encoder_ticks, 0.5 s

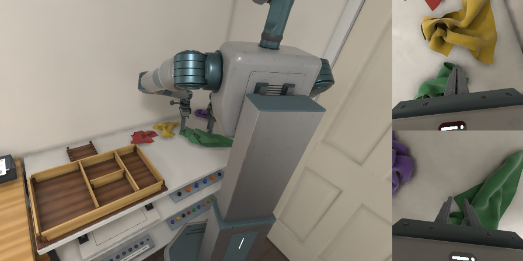R joints 39 10 -52 71 35 -91 -48, 614 -68 22, 0 0 -100, -100 -1 0, 34. L joints 62 20 -98 70 70 -65 -34, 633 124 19, 0 -1 -100, 100 0 0, 2. Torso joints 920. Base. Camera -587 392 855, 79 -24 -56, -21 -97 12
2486,2159,1454,2861,2448,1015,1507,34,2757,2280,934,2844,2847,1308,1656,2,920,0,0,2048

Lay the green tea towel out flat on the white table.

2480,2152,1449,2825,2440,1049,1495,34,2757,2280,934,2843,2847,1308,1656,0,920,0,0,2048
